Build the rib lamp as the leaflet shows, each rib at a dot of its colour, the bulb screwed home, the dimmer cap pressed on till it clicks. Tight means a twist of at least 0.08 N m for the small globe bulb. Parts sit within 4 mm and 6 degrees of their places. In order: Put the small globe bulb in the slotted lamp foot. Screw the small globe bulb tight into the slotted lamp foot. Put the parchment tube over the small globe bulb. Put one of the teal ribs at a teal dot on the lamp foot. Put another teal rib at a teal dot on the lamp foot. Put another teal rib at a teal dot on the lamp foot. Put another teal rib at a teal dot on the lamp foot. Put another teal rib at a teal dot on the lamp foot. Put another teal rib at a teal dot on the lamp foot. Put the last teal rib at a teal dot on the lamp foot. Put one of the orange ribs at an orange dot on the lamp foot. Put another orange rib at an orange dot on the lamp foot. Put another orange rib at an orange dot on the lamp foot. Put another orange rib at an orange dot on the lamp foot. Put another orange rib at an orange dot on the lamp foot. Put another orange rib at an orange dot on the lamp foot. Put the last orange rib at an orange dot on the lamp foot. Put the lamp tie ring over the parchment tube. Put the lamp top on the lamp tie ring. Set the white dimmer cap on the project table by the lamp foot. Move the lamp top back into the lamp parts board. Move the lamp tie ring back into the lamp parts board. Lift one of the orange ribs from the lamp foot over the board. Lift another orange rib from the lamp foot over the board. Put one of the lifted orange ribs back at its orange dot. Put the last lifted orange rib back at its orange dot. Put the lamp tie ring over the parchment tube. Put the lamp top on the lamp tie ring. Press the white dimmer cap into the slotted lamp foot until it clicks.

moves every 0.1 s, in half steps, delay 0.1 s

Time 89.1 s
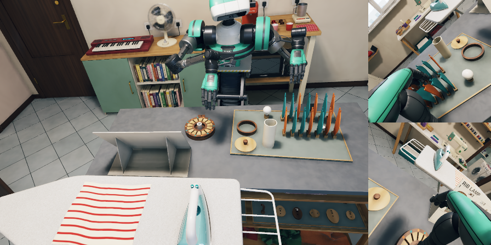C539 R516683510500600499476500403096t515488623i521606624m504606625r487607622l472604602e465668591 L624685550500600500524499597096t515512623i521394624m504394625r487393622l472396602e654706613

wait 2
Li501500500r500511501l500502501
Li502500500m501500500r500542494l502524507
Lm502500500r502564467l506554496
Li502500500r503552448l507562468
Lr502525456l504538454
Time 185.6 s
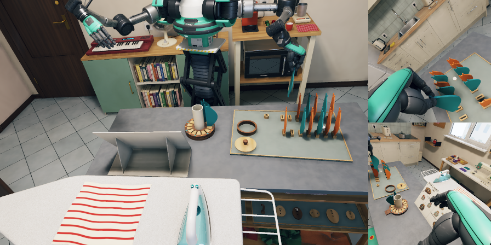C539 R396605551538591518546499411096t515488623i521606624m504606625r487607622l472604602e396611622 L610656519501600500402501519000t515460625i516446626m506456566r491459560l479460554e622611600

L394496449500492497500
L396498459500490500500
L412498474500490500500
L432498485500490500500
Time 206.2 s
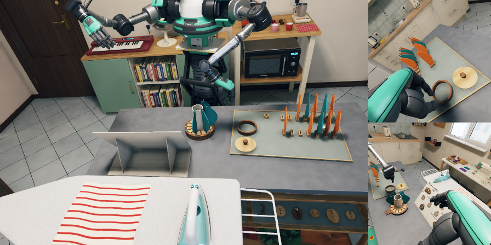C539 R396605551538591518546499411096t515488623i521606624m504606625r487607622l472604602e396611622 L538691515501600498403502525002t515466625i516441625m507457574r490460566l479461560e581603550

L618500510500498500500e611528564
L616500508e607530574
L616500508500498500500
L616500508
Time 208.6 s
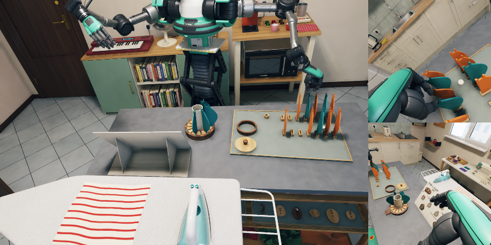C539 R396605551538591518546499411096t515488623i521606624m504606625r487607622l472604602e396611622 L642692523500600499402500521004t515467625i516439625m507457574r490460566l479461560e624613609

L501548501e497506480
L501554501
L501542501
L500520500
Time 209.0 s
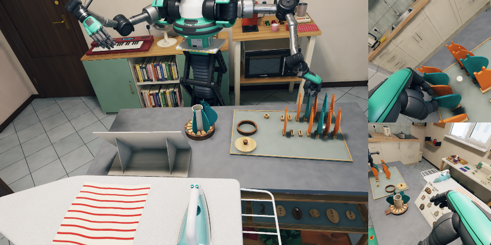C539 R396605551538591518546499411096t515488623i521606624m504606625r487607622l472604602e396612621 L642702523500600501402500520004t515467625i516439625m507457574r490460566l479461560e623614604

hold
hold
Lt500494500i500504501
hold
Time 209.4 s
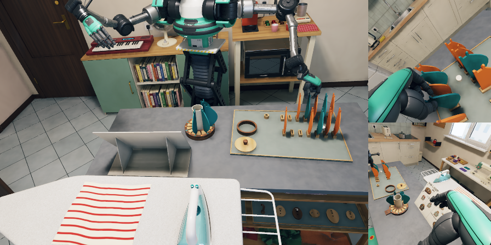C539 R396605551538591518546499411096t515488623i521606624m504606625r487607622l472604602e396612621 L642702523500600500402500520003t515466625i516439626m507457574r490460566l479461560e623614604

Lt500494500i500505500
Lt500495500i501508500
Lt500495500
Lt500495498i501506498m500500499l500499499
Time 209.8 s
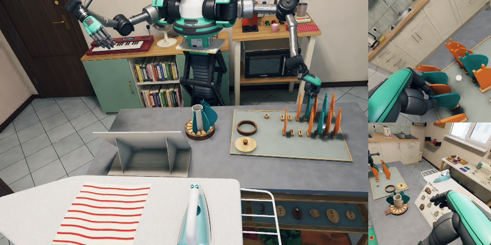C539 R396605551538591518546499411096t515488623i521606624m504606625r487607622l472604602e396612621 L642702523500600500402500520000t515461625i516445626m507457574r490460566l479461560e623614604

Lt501493497i501506497m500500497r500500497l500500497
Lt501492497i501507498
Li501508498m500500497r500500497l501500497
L501486499m500500497r500500497l501499497
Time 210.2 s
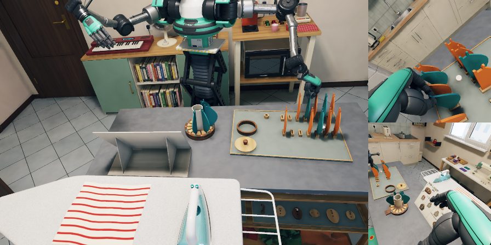C539 R396605551538591518546499411096t515488623i521606624m504606625r487607622l472604602e396612621 L642702523500600501402500520000t515460624i516445626m507457572r490460563l479461557e623614604

L501462499
L501432499i501507498m500500497r500499498e505498530
L501408499m500500497l500499499e505500535
L500394500e505496535
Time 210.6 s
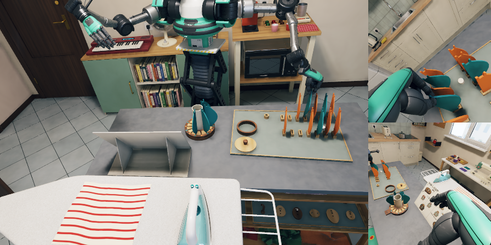C539 R396605551538591518546499411096t515488623i521606624m504606625r487607622l472604602e396611622 L642690523500600500402500520000t515460625i516446626m507457568r491459560l479460555e624613609

L500388500m500499498r499499499l500499499e504494528
L497386500e502498521
L491382497e502494513
L467400499501506499500e502492507
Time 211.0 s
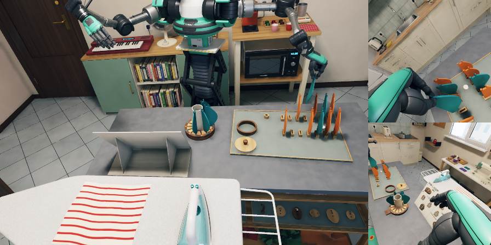C539 R396605551538591518546499411096t515488623i521606624m504606625r487607622l472604602e396612622 L642670523500600500402500520000t515460625i516446626m507456566r490459559l479459554e624613613

L431430500501512499500e500498500
L401458500500518500500e500500494
L388480499500520500500e500498489
L383496502501522499500e498500479
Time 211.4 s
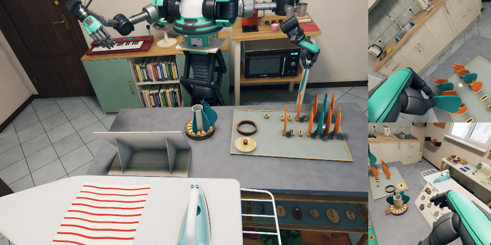C539 R396605551538591518546499411096t515488623i521606624m504606625r487607622l472604602e396611622 L624656523501600500405501531000t515460625i516446626m507456566r490459559l479459554e624612613

L381498500500522500500e496498469
L380500499500522500500e496498463
L381502500500522500500
L381498500500522500500
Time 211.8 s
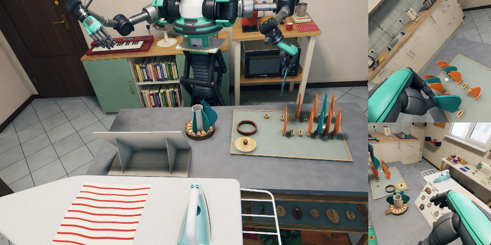C539 R396605551538591518546499411096t515488623i521606624m504606625r487607622l472604602e396612622 L603656522502600499410502543000t515460625i516446626m507456566r490459559l479459554e624612608

L383498502500522500500
L383498502500522500500
L384498500500522500500
L384498500500520500500
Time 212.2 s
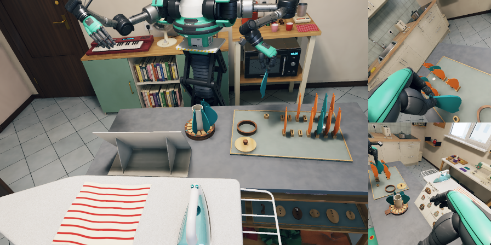C539 R396605551538591518546499411096t515488623i521606624m504606625r487607622l472604602e396611622 L576656522503600499419503559000t515460625i516446626m507456566r490459559l479459554e620609592

L384498500500520500500
L384498500500522500500
L384498500500522500500
L384500500499522501500
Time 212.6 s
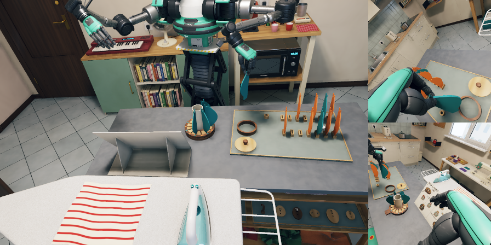C539 R396605551538591518546499411096t515488623i521606624m504606625r487607622l472604602e396611622 L551656522503600498429503570000t515460625i516446626m507456566r490459559l479459554e610608574

L384498500499522501500e430486420
L384498500500522500500e423484424
L385496499500522500500e416484431
L384500500500522500500e412492439
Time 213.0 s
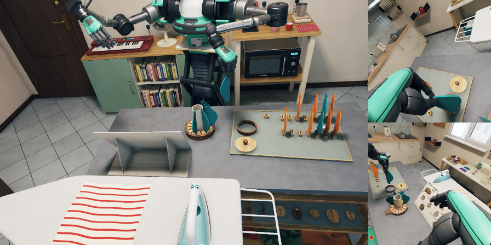C539 R396605551538591518546499411096t515488623i521606624m504606625r487607622l472604602e396612622 L527656522503600498440504580000t515460625i516446626m507456566r490459559l479459554e594605558

L384496500499522501500e410490447
L384498500499522501500
L384498500497522500500
L384500500497522500500
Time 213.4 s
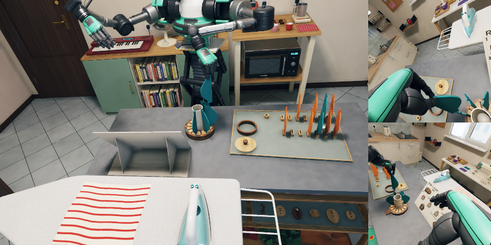C539 R396605551538591518546499411096t515488623i521606624m504606625r487607622l472604602e396611622 L503656521503600497453504588000t515460625i516446626m507456566r490459559l479459554e575603548

L384498500499522501500
L394498501499520501500
L411498501499516501500
L439500500499510501500
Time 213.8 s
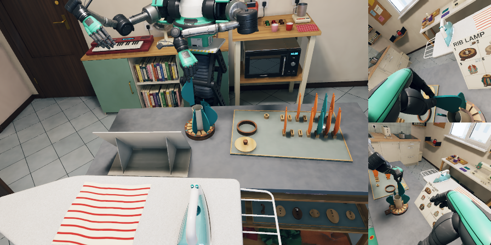C539 R396605551538591518546499411096t515488623i521606624m504606625r487607622l472604602e396611622 L481655521502600496466505594000t515460625i516446626m507456566r490459559l479459554e557603544

L473498499499506501500
L496498499
hold
hold
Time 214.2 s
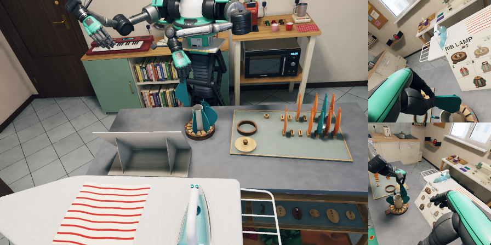C539 R396605551538591518546499411096t515488623i521606624m504606625r487607622l472604602e396611622 L477655521502600495468505595000t515460625i516446626m507456566r490459559l479459554e554603544

hold
L501518501499496501500
L504540501496492502500
L506570503494492503500
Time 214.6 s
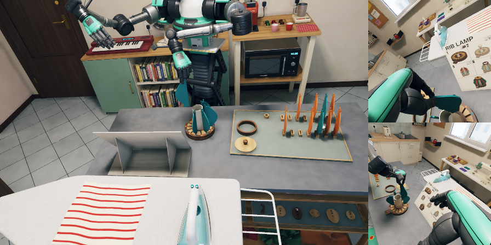C539 R396605551538591518546499411096t515488623i521606624m504606625r487607622l472604602e396611622 L478659521501600494466506594000t515460625i516446626m507456566r490459559l479459554e553605544

L504592501494492503500
L504606501
L501606501
L500600500
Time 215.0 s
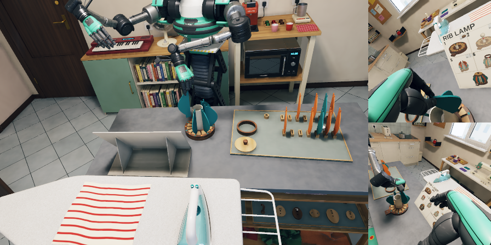C539 R396605551538591518546499411096t515488623i521606624m504606625r487607622l472604602e396611622 L478680521501600492462508592000t515460625i516446626m507456566r490459559l479459554e551614544

L499590501
L500566500
L501542501
L501518501
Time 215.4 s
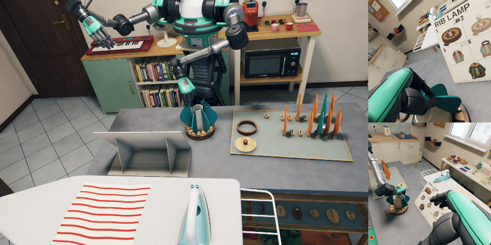C539 R396605551538591518546499411096t515488623i521606624m504606625r487607622l472604602e396611622 L478694521501600492462508592000t515460625i516446626m507456566r490459559l479459554e549619545

hold
Lt502493498i501508497
hold
hold
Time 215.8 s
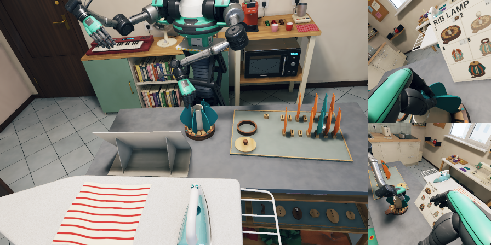C539 R396605551538591518546499411096t515488623i521606624m504606625r487607622l472604602e396611622 L478695521501600492462508592000t515460625i516446626m507456566r490459559l479459554e549620545

L500500500500500503500
L500502500499500504500
L500504500
L500508500
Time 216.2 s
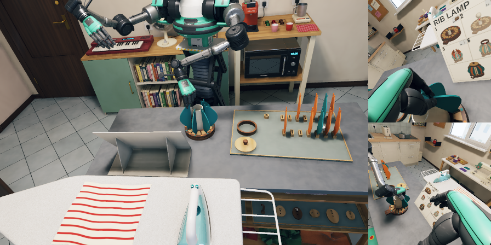C539 R396605551538591518546499411096t515488623i521606624m504606625r487607622l472604602e396611622 L478696521499600491462508592000t515460625i516446626m507456566r490459559l479459554e549621545

L500512500
L500512500
L500508500
hold
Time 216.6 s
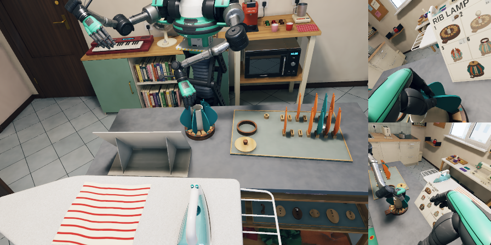C539 R396605551538591518546499411096t515488623i521606624m504606625r487607622l472604602e396611622 L478698521499600491462508592000t516461625i516446626m507456566r490459559l479459554e549622545

hold
hold
L500492500
L500484500
L500484500
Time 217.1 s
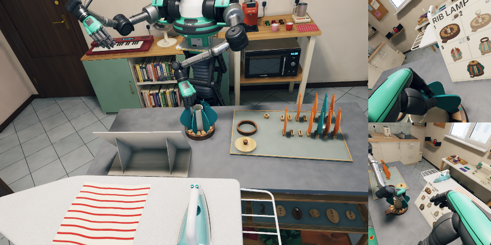C539 R396605551538591518546499411096t515488623i521606624m504606625r487607622l472604602e396611622 L478697521499600491462508592000t516461625i516446626m507456566r490459559l479459554e549621545

hold
hold
hold
L501500501501502499500
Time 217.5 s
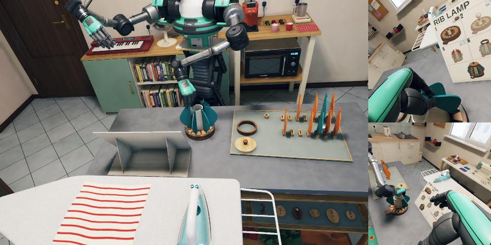C539 R396605551538591518546499411096t515488623i521606624m504606625r487607622l472604602e396611622 L478696521499600491462508592000t516461625i516446626m507456566r490459559l479459554e549621545

L501502501501504499500
L501506501
L500508500500502500500
L500512500
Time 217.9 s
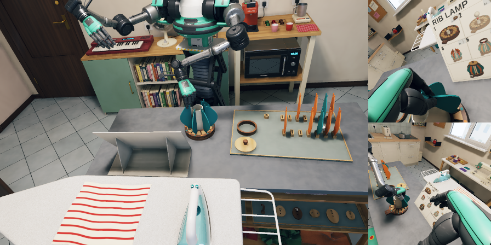C539 R396605551538591518546499411096t515488623i521606624m504606625r487607622l472604602e396611622 L479696521499600492464508593000t516461625i516446626m507456566r490459559l479459554e550621545

L500514500
hold
hold
hold
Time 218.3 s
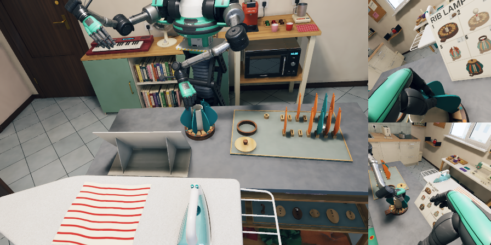C539 R396605551538591518546499411096t515488623i521606624m504606625r487607622l472604602e396611622 L478699521499600492464508593000t516461625i516446626m507456566r490459559l479459554e549622545

L500492500
L500484500
hold
hold
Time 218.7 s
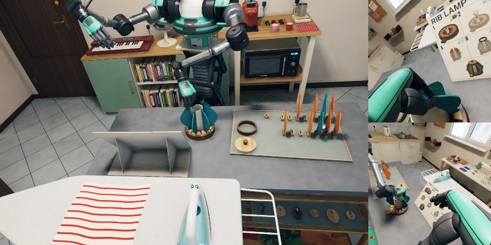C539 R396605551538591518546499411096t515488623i521606624m504606625r487607622l472604602e396611622 L478697521499600491464508593000t516461625i516446626m507456566r490459559l479459554e550621545

hold
Lt500493498
L500500500500500503500
L500502500
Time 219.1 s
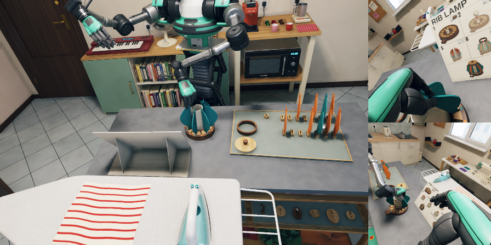C539 R396605551538591518546499411096t515488623i521606624m504606625r487607622l472604602e396611622 L478697521499600492464507593000t516461625i516446626m507456566r490459559l479459554e550621545

L501506499
L501508499
L500508500
hold
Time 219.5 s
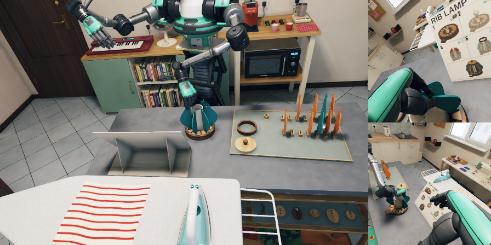C539 R396605551538591518546499411096t515488623i521606624m504606625r487607622l472604602e396611622 L478698521498600492464507593000t515461625i516446626m507456566r490459559l479459554e550622545

hold
hold
L501506501
L501512501500498500500
L501516501
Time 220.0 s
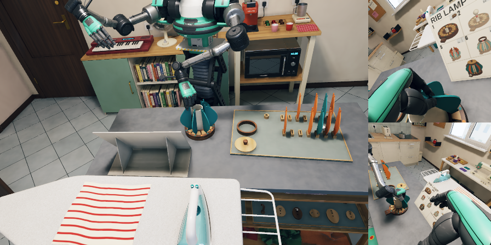C539 R396605551538591518546499411096t515488623i521606624m504606625r487607622l472604602e396611622 L479699521498600492464507593000t515461625i516446626m507456566r490459559l479459554e550622545

L501514501499498501500t500494498i501505498
L500510500t500498500i500502500
Lt500501500i500499500
Lt500502500i500499500
